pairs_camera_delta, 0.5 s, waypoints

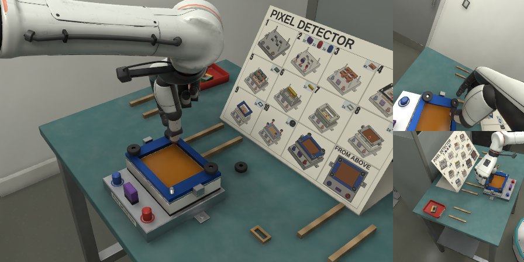R -56 -10 878, 3 80 60, -30 -56 77, 22, tips 21 36 176, 22 97 178, 9 62 105, -14 57 94, -30 55 85. Base. Camera 611, -2 -81 -59

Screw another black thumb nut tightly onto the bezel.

position x=+1 y=+6 z=+5 rotation rx=-0.3 ry=-10.7 rz=-6.9 grip=-1 thumb thumb_x=+0 thumb_y=+0 thumb_z=+0 index index_x=-1 index_y=+0 index_z=+0 middle middle_x=+0 middle_y=+0 middle_z=+0 ring ring_x=+0 ring_y=+0 ring_z=+0 little little_x=+0 little_y=+0 little_z=+0 | base forward=+0 left=+0 turn_left=+0.0
